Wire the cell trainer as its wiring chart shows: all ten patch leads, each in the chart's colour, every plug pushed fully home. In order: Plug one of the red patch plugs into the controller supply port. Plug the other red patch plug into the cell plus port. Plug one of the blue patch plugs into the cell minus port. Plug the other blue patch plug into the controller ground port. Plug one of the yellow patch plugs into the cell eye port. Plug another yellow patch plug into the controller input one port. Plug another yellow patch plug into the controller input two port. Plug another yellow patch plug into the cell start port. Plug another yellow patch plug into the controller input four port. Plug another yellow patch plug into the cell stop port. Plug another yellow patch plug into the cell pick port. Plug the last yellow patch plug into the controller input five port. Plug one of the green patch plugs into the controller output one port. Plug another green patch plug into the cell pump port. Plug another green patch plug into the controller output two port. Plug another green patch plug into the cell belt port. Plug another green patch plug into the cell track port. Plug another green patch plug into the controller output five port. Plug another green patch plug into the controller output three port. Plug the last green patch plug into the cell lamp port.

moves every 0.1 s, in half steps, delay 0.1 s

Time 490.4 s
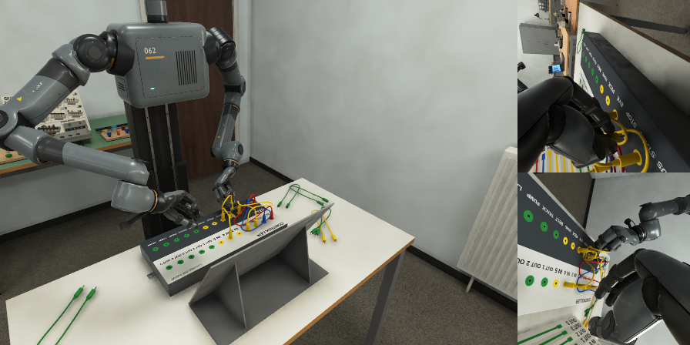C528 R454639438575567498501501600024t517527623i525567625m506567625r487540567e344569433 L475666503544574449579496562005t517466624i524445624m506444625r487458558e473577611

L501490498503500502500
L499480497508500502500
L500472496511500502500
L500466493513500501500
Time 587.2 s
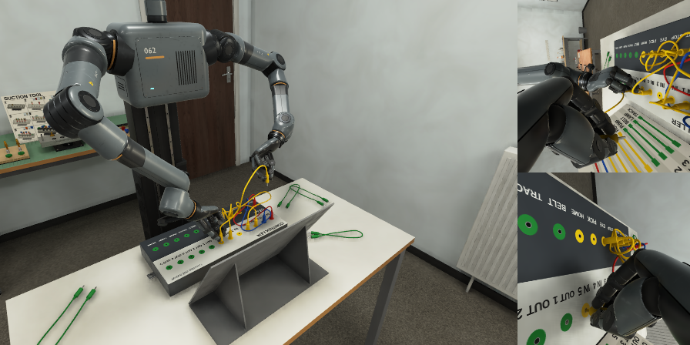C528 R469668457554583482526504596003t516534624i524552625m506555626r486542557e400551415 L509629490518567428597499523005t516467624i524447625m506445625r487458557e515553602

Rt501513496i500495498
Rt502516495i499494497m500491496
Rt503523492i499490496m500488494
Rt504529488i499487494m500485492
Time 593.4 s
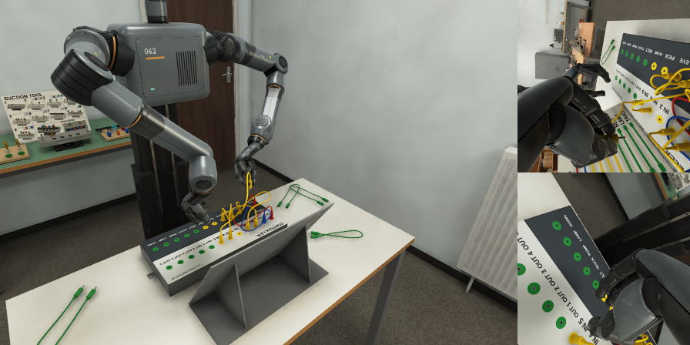C528 R457649452531595509423520560025t517526624i525567625m506567625r487540567e411533414 L493635490527577442589504546005t516467624i524447625m506445625r487458557e518553599

R499494494493472507500e531492514 L479506499500490500500
R499494497493470507500 L479504499500490500500
R499494497493470507500 L479506499500492500500
R497494498491470506500 L479508499500492500500
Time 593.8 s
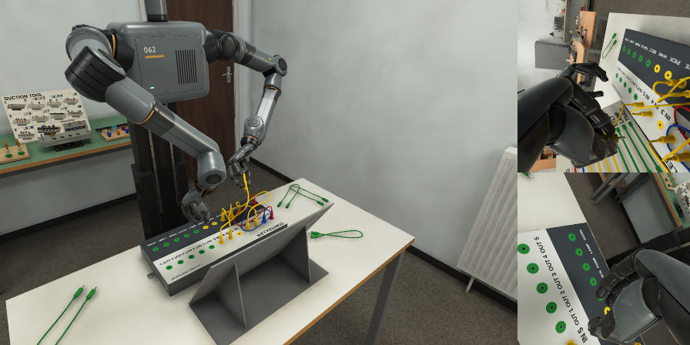C528 R456648452524596511410518541025t517526624i525567625m506567625r487540567e417531417 L489636490531577444585504553005t516467624i524447625m506445625r487458557e517555599

R495494497491470506500 L479508499500490500500
R495494497493472507500 L480506497500490500500
R496494495493472507500e529492518 L479506496500490500500e505514489
R497496498493470507500 L478506498500490500500
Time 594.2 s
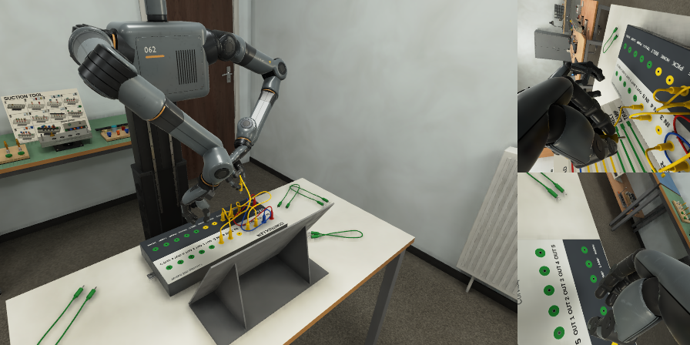C528 R455647451517598510403515519025t517526624i525567625m506567625r487540567e422530419 L485638490535577447581504559005t516467624i524447625m506445625r487458557e516558597

R497496498492470509500 L479508499500492500500
R497494498492472509500 L480508497500492500500
R495496497493472507500 L479506496500490500500
R495496497494470506500 L479506496500490500500
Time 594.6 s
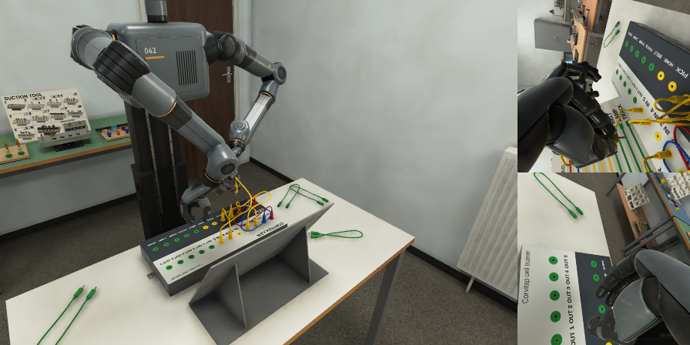C528 R454646450509599507400509496025t517526624i525567625m506567625r487540567e427529423 L480639489539577449577504564005t516467624i524447625m506445625r487458557e516562596

R495496497493470507500 L479506496500492500500
R495496497491474506500e522492518 L480506497500492500500
R496498500494478506500 L485506498500492500500
R498498499495484504500 L488504497500494500500
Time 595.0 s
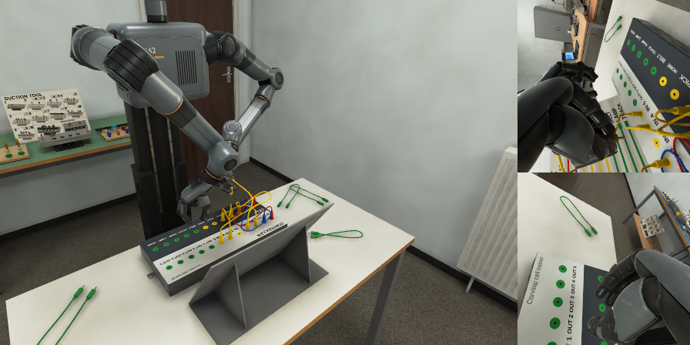C528 R453645449503600503403503474025t517526624i525567625m506567625r487540567e432528427 L476641488542577452572504569005t516467624i524447625m506445625r487458557e513567595

R498500499496490502500 L491502499
R498500499499494502500
L498500499
hold
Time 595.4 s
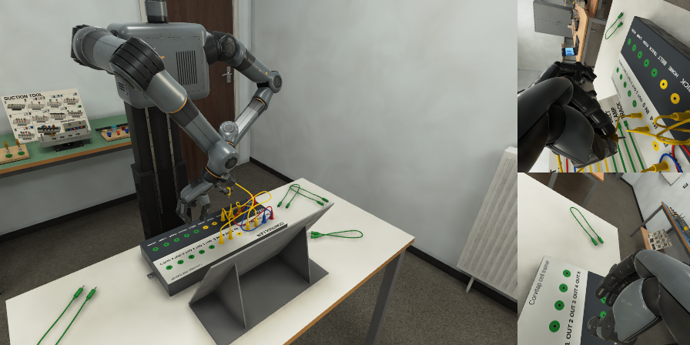C528 R452645449500600501406500466025t517526624i525567625m506567625r487540567e434528428 L474641488543577453570504571005t516467624i524447625m506445625r487458557e512569594

hold
R498500499503508495500
R495500497507516493500 L500500500500498500500
R493500493511524490500
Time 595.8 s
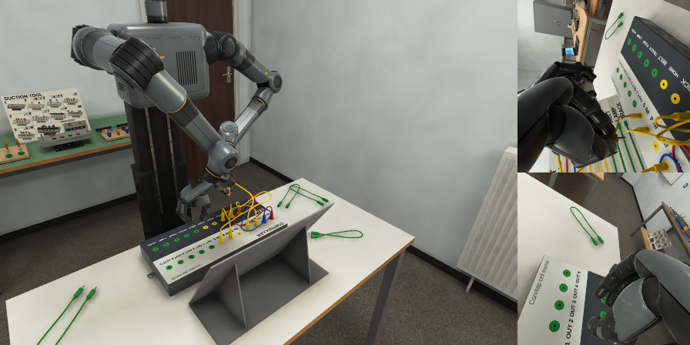C528 R453645449501600502405502468025t517526624i525567625m506567625r487540567e433528428 L474641488543577453570504571005t516467624i524447625m506445625r487458557e512569594

R489502491513530487500e464488471
R489502491514532485500
R490500494514530485500
R489500495513530487500
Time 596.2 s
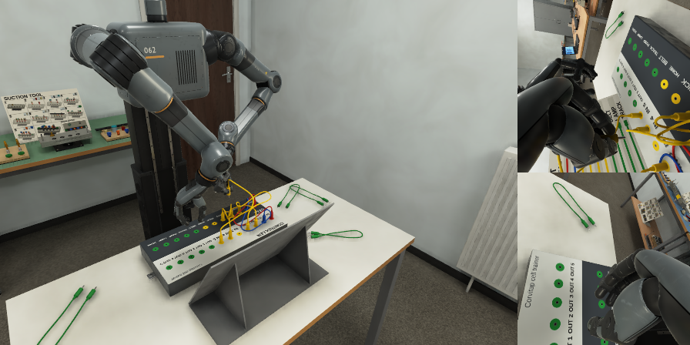C528 R451645448512599509402513488025t517526624i525567625m506567625r487540567e425525421 L474641488544577454570504572005t516467624i524447625m506445625r487458557e511569594

R489500495513532487500
R490500496514530485500
R493500496514530485500
R493500496514530485500
